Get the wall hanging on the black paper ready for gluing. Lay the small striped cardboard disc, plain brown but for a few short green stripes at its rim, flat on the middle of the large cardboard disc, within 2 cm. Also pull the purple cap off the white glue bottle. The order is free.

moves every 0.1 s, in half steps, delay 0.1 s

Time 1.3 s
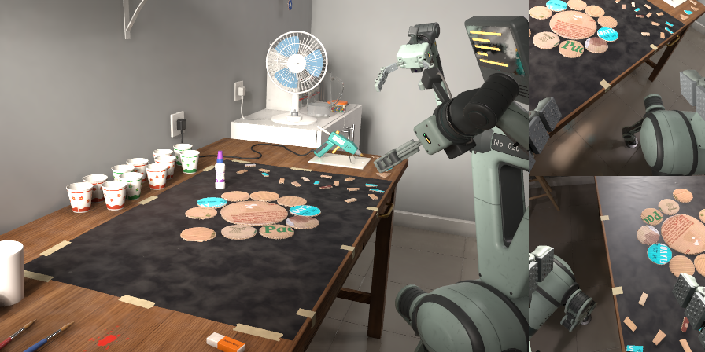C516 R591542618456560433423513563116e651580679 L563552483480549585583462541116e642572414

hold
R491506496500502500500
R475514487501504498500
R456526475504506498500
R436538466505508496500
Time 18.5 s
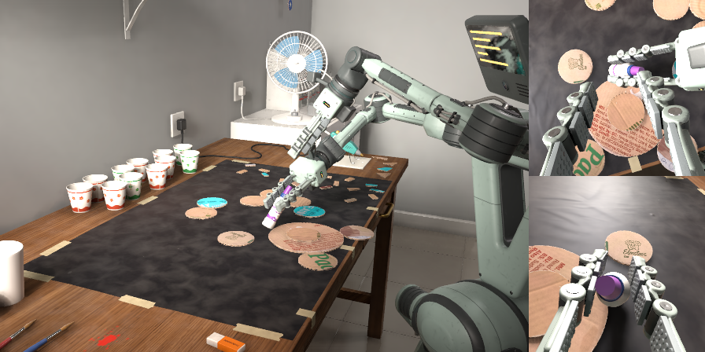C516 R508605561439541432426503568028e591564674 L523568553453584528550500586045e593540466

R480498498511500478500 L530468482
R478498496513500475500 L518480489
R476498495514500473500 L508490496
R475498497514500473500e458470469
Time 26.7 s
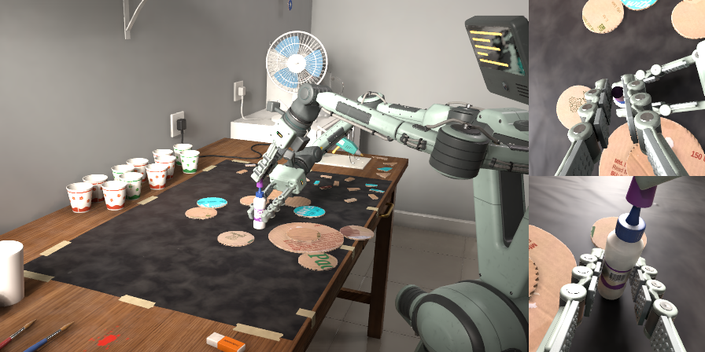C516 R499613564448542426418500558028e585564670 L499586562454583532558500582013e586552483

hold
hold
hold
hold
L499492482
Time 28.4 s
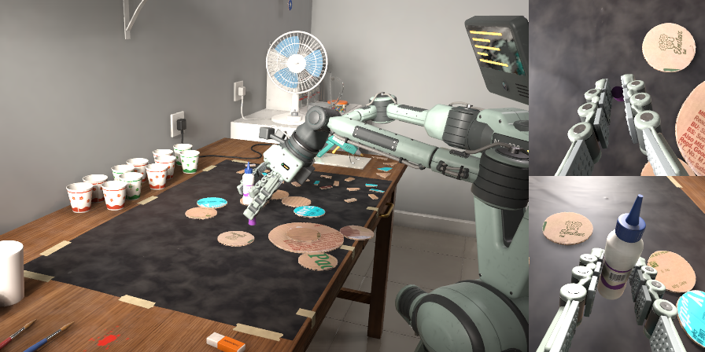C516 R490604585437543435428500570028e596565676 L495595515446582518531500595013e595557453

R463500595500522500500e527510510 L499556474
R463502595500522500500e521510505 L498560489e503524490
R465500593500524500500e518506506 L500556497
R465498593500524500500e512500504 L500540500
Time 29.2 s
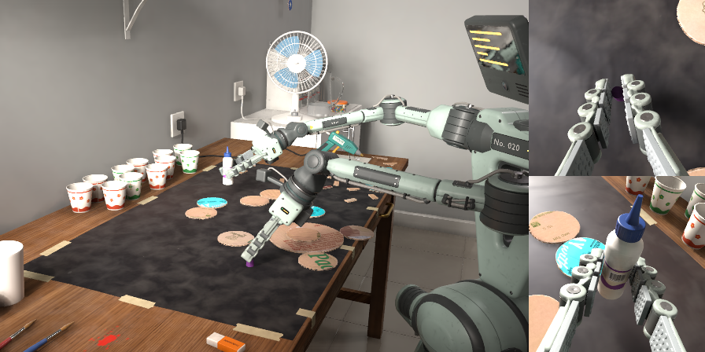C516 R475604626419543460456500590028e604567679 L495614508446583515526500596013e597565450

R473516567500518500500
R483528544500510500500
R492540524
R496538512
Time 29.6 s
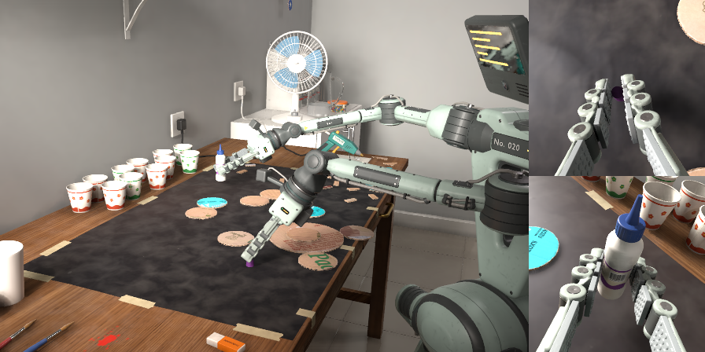C516 R469608641415543470467501595028e603567679 L495614508446583515527500596013e597565450

R498526506
R499510502
R502504501
hold
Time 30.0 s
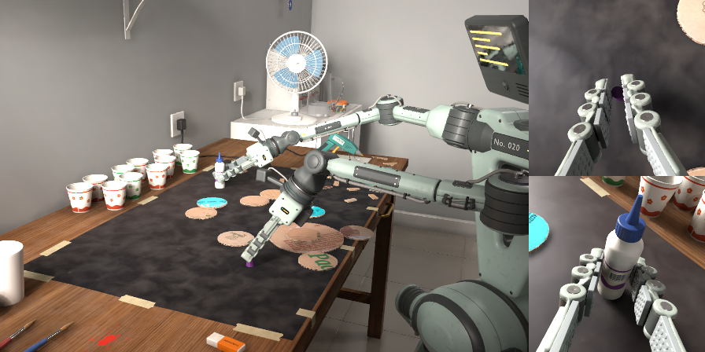C516 R468613642414543471468501595028e602567678 L495614508446583515527500596013e597565450

hold
R500504500501502498532 L500500500500500500527
hold
hold
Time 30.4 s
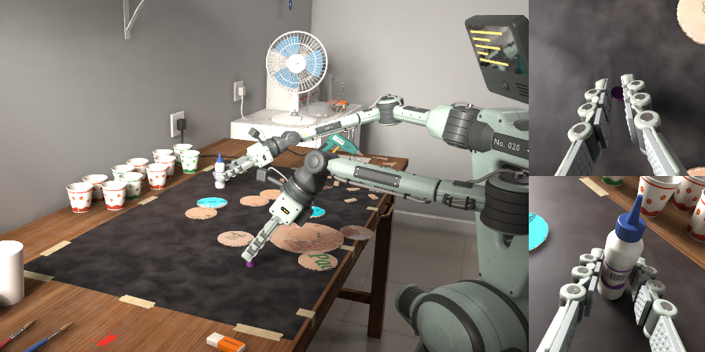C516 R468613642414543471469500595028e602567678 L495614508446583515527500596013e597565450

hold
hold
hold
hold
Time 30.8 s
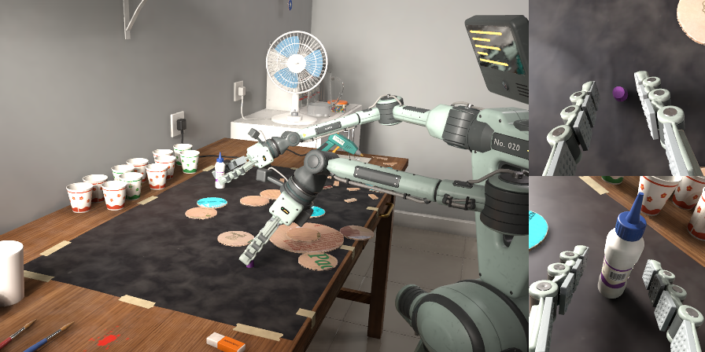C516 R468614642414543472469500595060e601567678 L495614508446583515527500596040e597565450

hold
R510496503 L503490500
R526492509 L506470499
R545486513 L520454500500498500500
R561482515500498500500 L538450498501496498500
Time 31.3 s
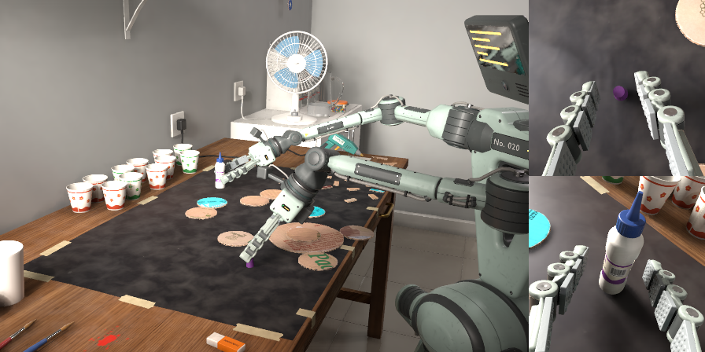C516 R471613643414543472469500595060e604567679 L495611508446583515527500596040e598564449

R562482506501498496500 L563458499501492496500
R551488488505496486500e540510507 L586472501499488494500
R538494468509496477540e509502501 L602482502499486494540
R529496457511494471500 L608486502499486494540
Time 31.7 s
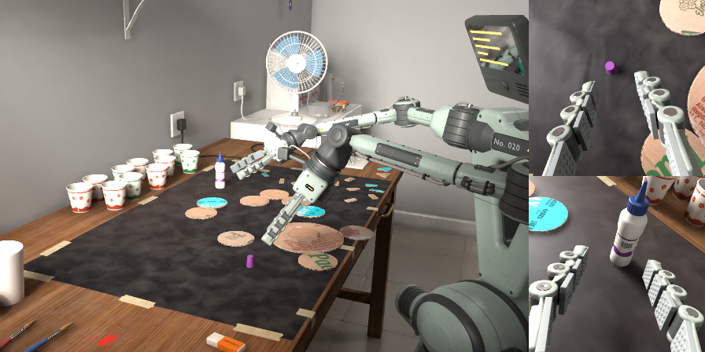C516 R484610644417547471467500594060e616569682 L509602508446584512521500598040e603558442

R523500448512494469500 L609486503500486493540
R523500445514494468500 L608486504500486493540
R522500442514494468500 L606486503500486493540
R521500444512494469500 L608486502499484492538e524474480
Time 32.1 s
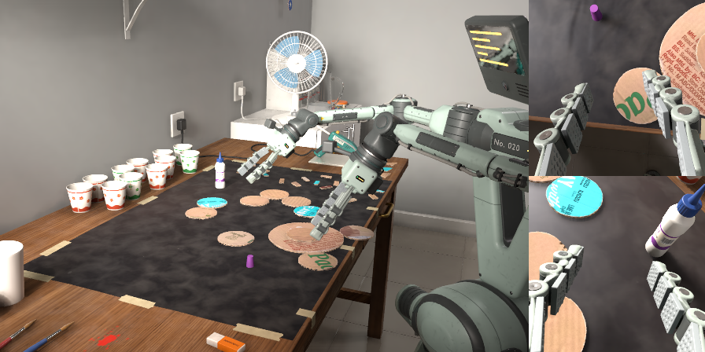C516 R490609634431567474463499593075e611567681 L532598509448585506510499599062e610554434

R520504445511494468500 L605486502499484492500e521468488
R516508450511496468500 L601486504499486492500
R511516451510496475500 L585490502500490493500
R505522452506498485500 L559492501499492494500
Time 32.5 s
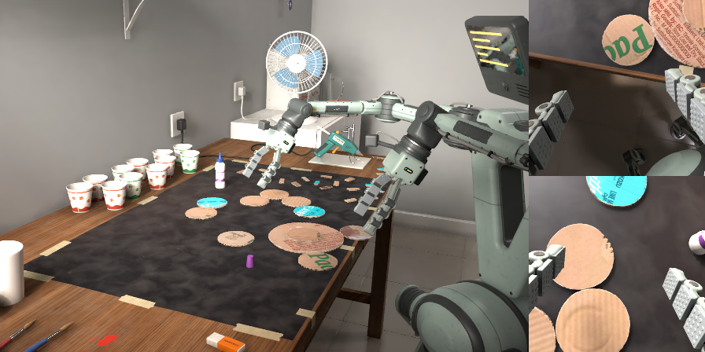C516 R494610622450584478460500592100e599565677 L555595510451587500499500600099e616549431

R503528458 L534496500
R499528467 L513500502500498497500
R497520480500498500500 L503500500
hold
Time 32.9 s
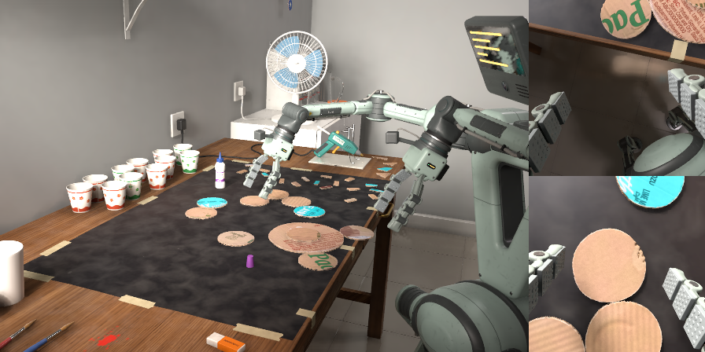C516 R495615613456588480459500591100e591563674 L564594510453588498495500600100e617547430

L500500500
hold
hold
R500502500
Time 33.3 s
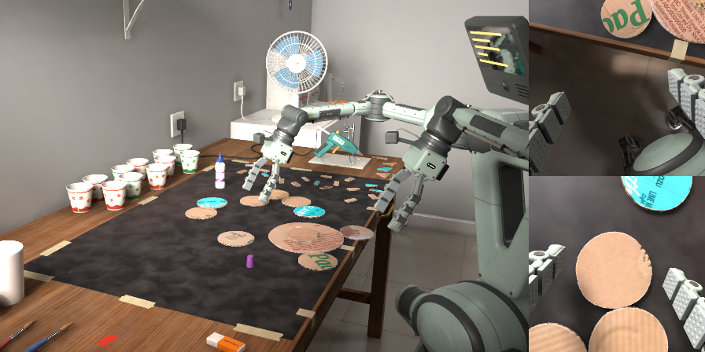C516 R494616612456588480458500591100e591563674 L564594510453588498495500600100e617547430

R500506500499500502500
R500510500
R498512499
R498512499
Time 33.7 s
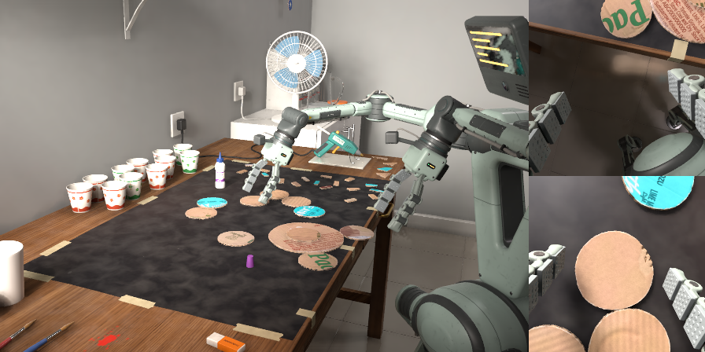C516 R494618612456587480458500591100e591564674 L564594510453588498495500600100e617547430

R500512500
R500510500
R500510500
R500512500
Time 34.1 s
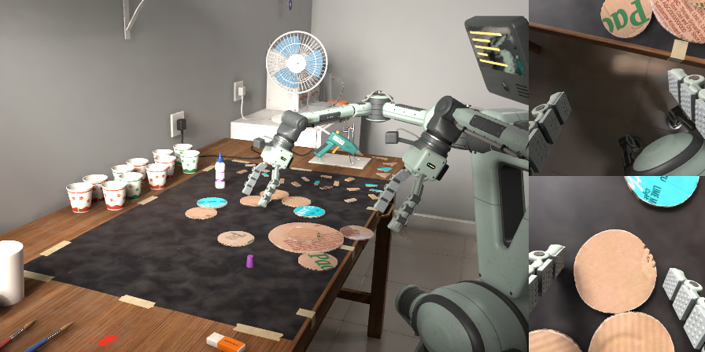C516 R494620612455587480458500591101e591564674 L564594510453588498495500600100e617547430

R500516500
R500500500
R500500500501500498497
R499502502500500500500
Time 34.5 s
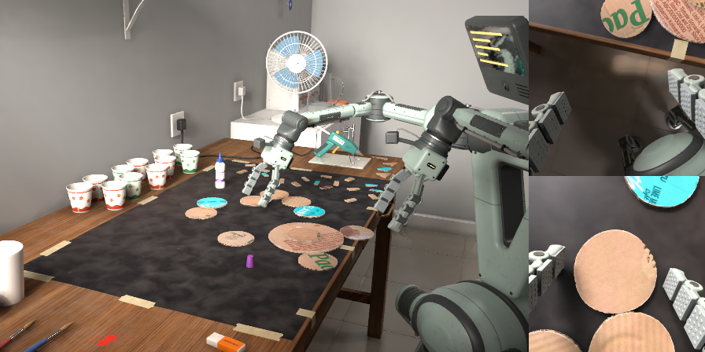C516 R494620612455587480458500591100e591564674 L564594510453588498495500600100e617547430

hold
hold
R500502500
R500502500500500500490
R500502500500500500490
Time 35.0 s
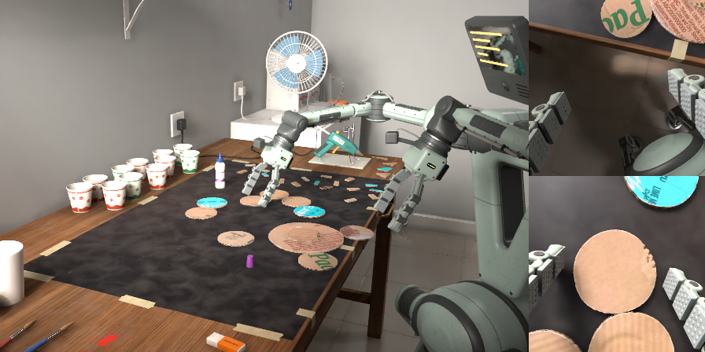C516 R494620612455587480458500591100e591564674 L564594510453588498495500600100e617547430

R500504500500500500481
hold
hold
hold
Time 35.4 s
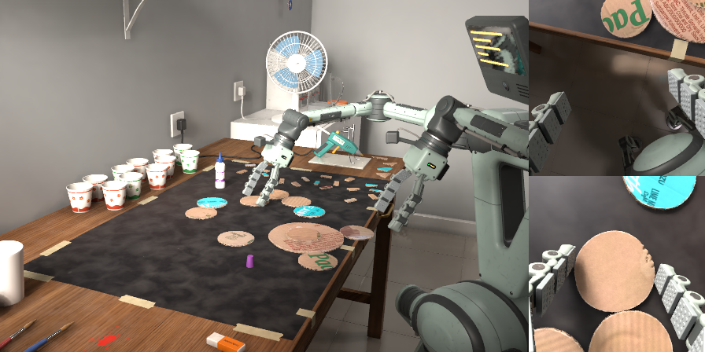C516 R494619612455587479458500591083e591564674 L564594510453588498495500600100e617547430

hold
R499512502501500498494
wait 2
R494502505501502498500
R486492509501506498500
R477490515500516500500
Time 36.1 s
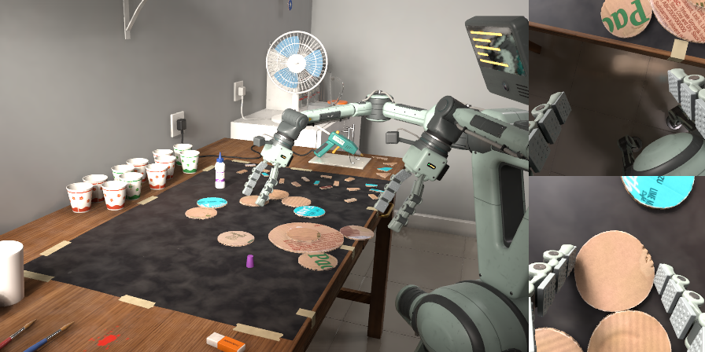C516 R493619613455587481460500591083e591564674 L564594510453588498495500600100e617547430

R475492517500526500500
R471498519500532500500
R469500519500534500500
R469500522502534501500
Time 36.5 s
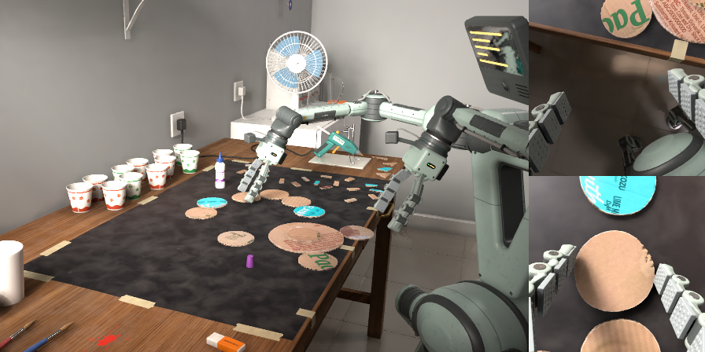C516 R488617616452587489479500598082e587563672 L564594510453588498495500600100e617547430

R471500519502532501500
R478502516502524501500
R485506511502516501500
R490512507500510500500
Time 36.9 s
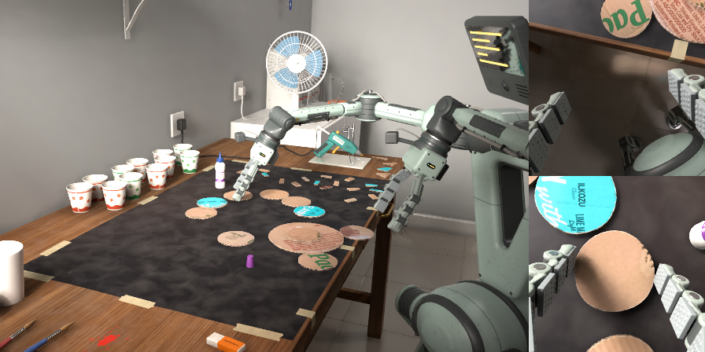C516 R482618620451587500500499600082e582563669 L564594510453588498495500600100e617547430

R491516506
R496512505
hold
hold
R499502502500500500500
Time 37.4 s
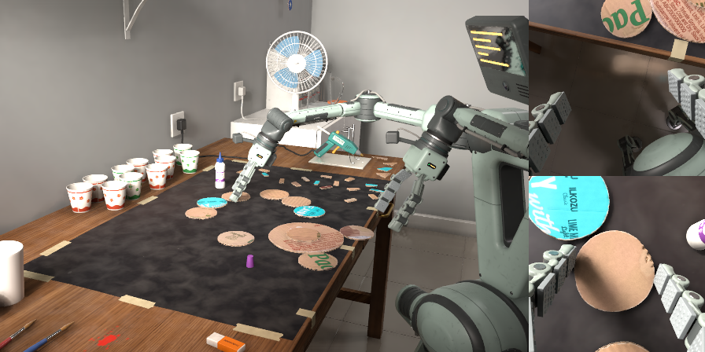C516 R481619621451587501503500600083e581563668 L564594510453588498495500600100e617547430

hold
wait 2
R500502500500500500514
R500502500500500500512
hold
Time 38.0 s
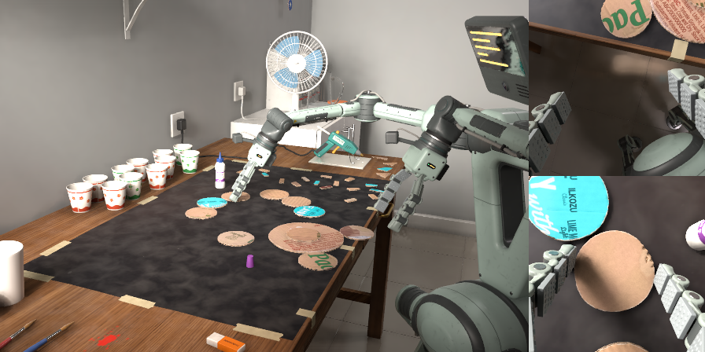C516 R481619621451587501503500600083e581563668 L564594510453588498495500600100e617547430

hold
hold
hold
hold
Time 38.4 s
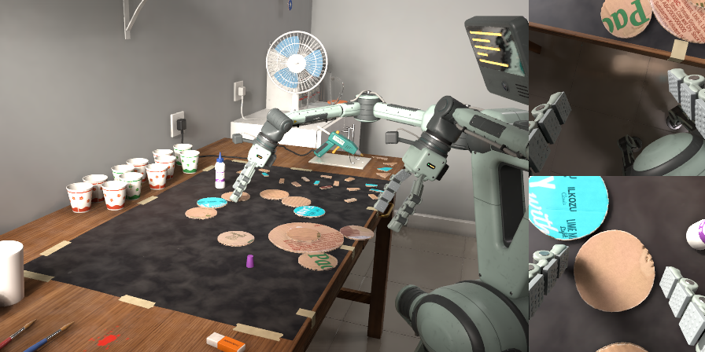C516 R481619621451587501503500600095e581563668 L564594510453588498495500600100e617547430

R502492501
R508478503500500500505
R529478508501502498500
R552488513501504498500
R567498517500506497500
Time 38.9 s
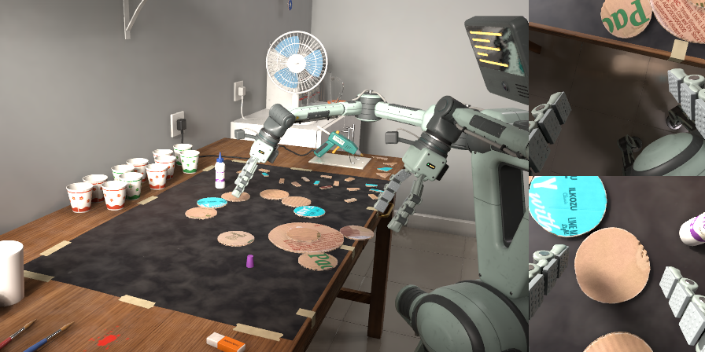C516 R484616622451587502503500600095e583563669 L564594510453588498495500600100e617547430

R571506517500508497500
R571510517500508497500
R570510516500508497500
R559508513500506497500
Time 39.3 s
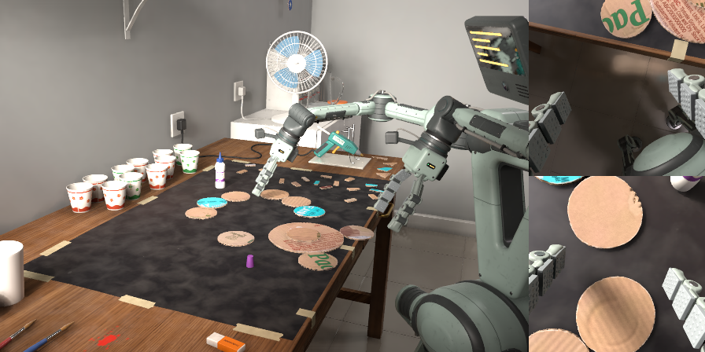C516 R499616626452588505509500600100e595564676 L564594510453588498495500600100e617547430

R543506509500504497500
R524504505
hold
R502502501500502500500
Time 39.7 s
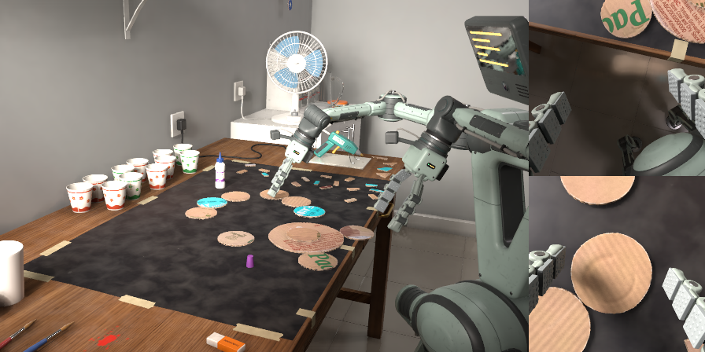C516 R509617628453588506512500599100e603564679 L564594510453588498495500600100e617547430

hold
hold
hold
R498504499
R500508497498500499500
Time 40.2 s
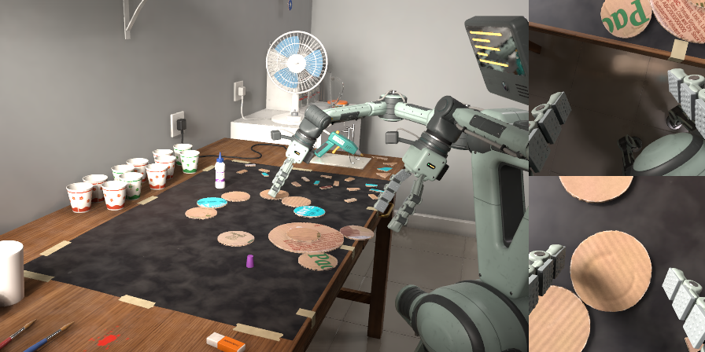C516 R509617628453588506513500599100e603564679 L564594510453588498495500600100e617547430

R500510497
R500510497
R500510497
R501512498
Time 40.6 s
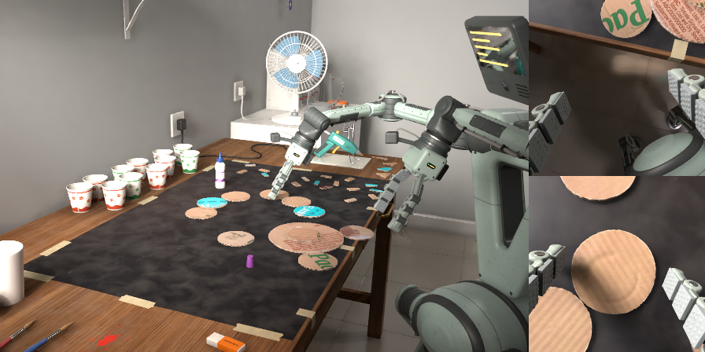C516 R509619627454588506513500599100e602564679 L564594510453588498495500600100e617547430

R501512498
R500500500500500500500
hold
hold
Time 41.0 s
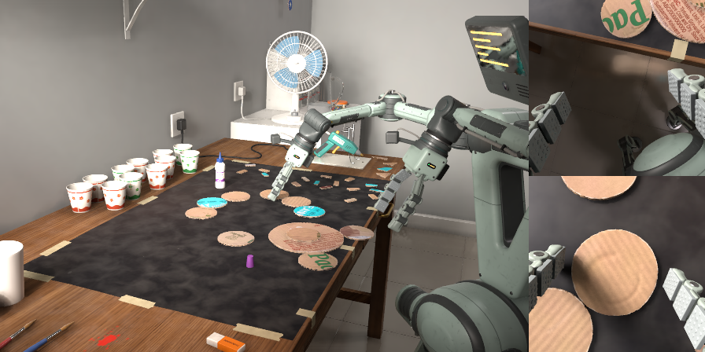C516 R509620627453588506513500599100e602564678 L564594510453588498495500600100e617547430

hold
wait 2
R503496500500500497500
R503492500500500497490
R500494500500500500478
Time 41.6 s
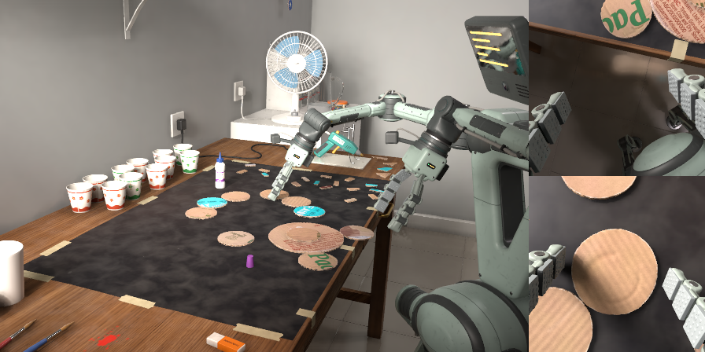C516 R509620627454589506513500599100e602564678 L564594510453588498495500600100e617547430

hold
hold
hold
hold
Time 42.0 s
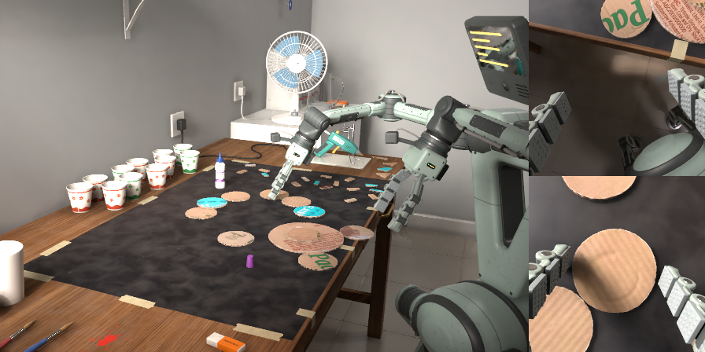C516 R509619627454589506513500599086e602564678 L564594510453588498495500600100e617547430

hold
hold
R492494497500502500490
R484488491500506500500
R479488488500516500500
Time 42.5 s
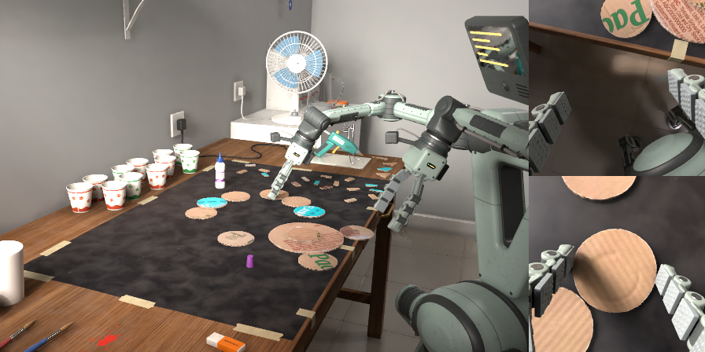C516 R508618627454589506513500599085e601564678 L564594510453588498495500600100e617547430

R479494488500524500500
R483500490502524501500
R486504492502518501500
R487508493500510500500
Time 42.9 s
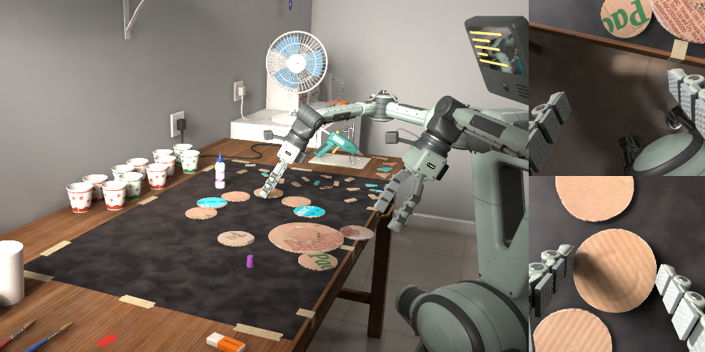C516 R504617624455589513528500596085e593564675 L564594510453588498495500600100e617547430

R489510495
R494508495
R498502499499500502500
hold
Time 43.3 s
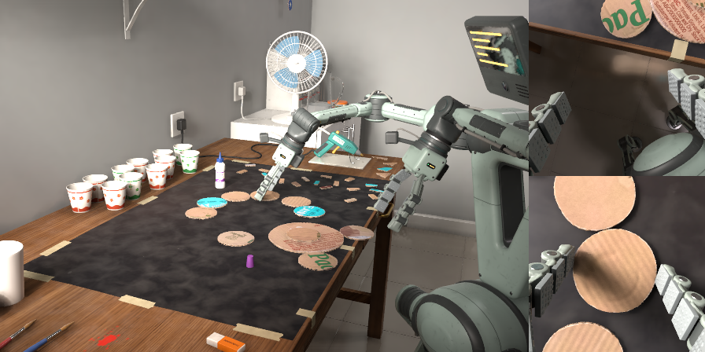C516 R502619623456589515532500595085e590564673 L564594510453588498495500600100e617547430

hold
R500500500501500498514
R500500500501500498510
hold
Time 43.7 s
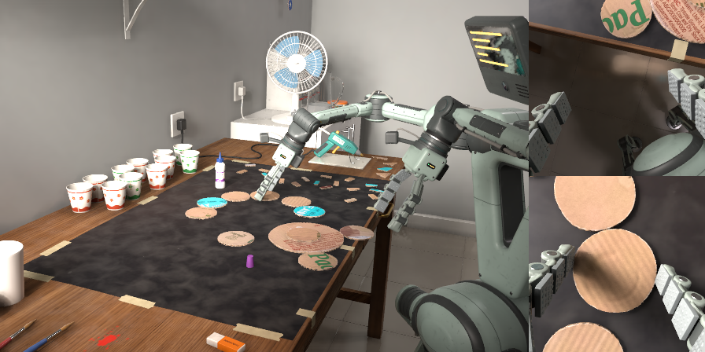C516 R502619623456589515532500595085e590564673 L564594510453588498495500600100e617547430

hold
R501498498
R501484496
R503466490
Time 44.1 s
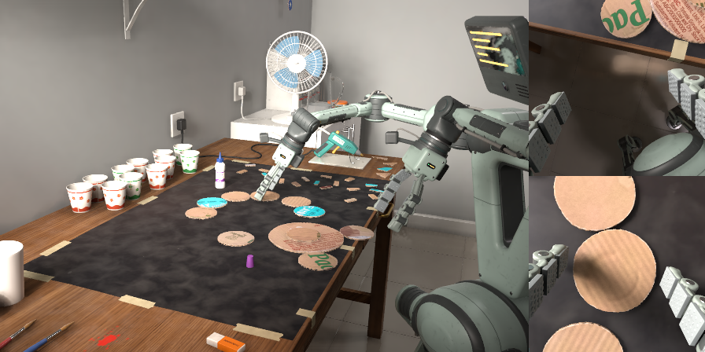C516 R502618623456589515532500595095e590564673 L564594510453588498495500600100e617547430

R508458476500496500500
R511460461500492500517
R517476439500484500500
R523492418500476500500
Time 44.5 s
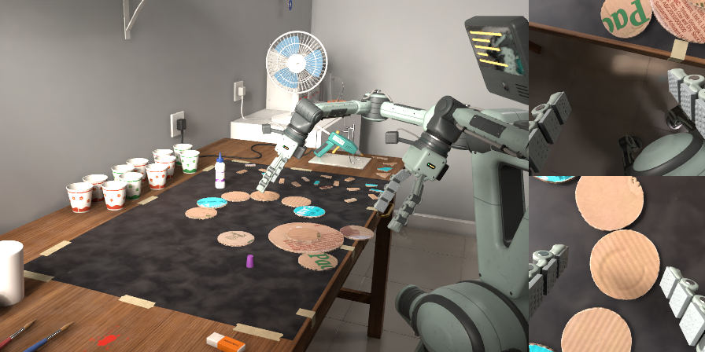C516 R503610618456589514530500596095e588563672 L564594510453588498495500600100e617547430

R527502406500472500500
R528502404498472499500
R528500404500472497500e461494472
R528500404500472497500e459488468
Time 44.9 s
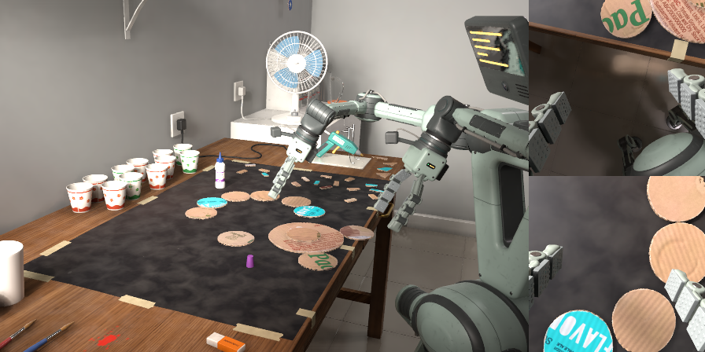C516 R509609598454589505510500599109e581563668 L564594510453588498495500600100e617547430

R528500404498472499500e457492467
R529500405500472500500
R528500404500470500500
R528502404498470499500
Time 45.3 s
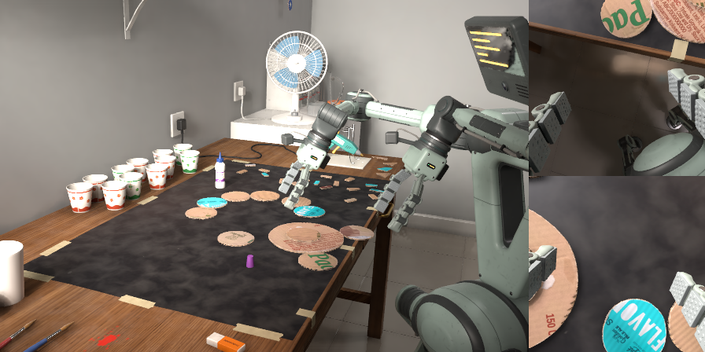C516 R515609577454589496489499599112e571561660 L564594510453588498495500600100e617547430

R528504407498472499500
R525508414498474499500
R522520429498482499500e468498459
R516530447
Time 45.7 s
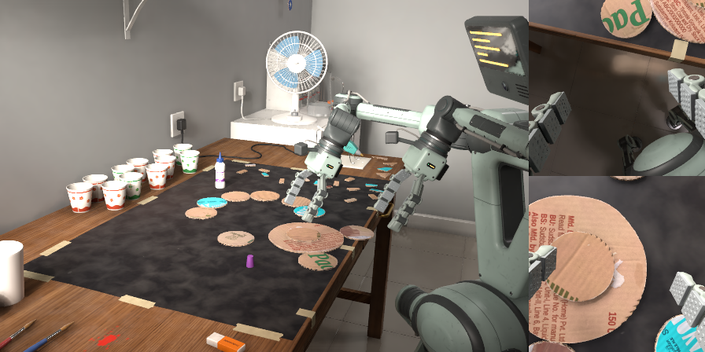C516 R521610557457589486468499595112e561561649 L564594510453588498495500600100e617547430

R510528463
R508524476
R504514488
hold
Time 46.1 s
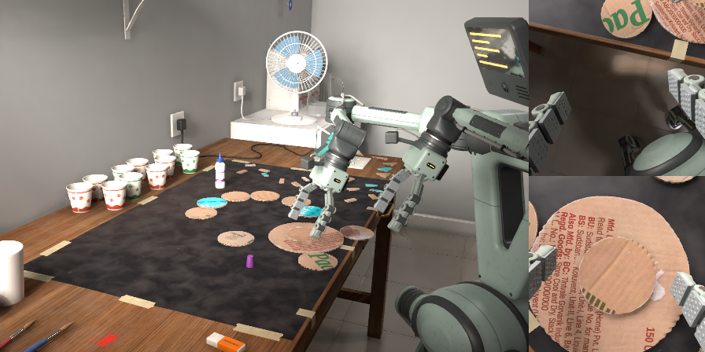C516 R524616548458589485465500594112e556562642 L564594510453588498495500600100e617547430

hold
hold
R502504501500498500500
R500508503
R499510502
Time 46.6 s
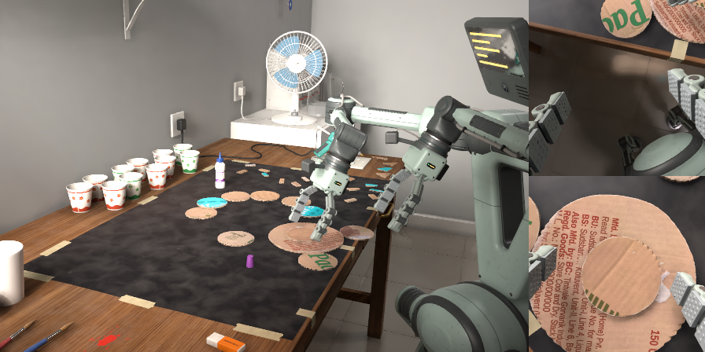C516 R524617547458589484465500594112e556563642 L564594510453588498495500600100e617547430

R499510502
R499510502
R499510502
R500512500
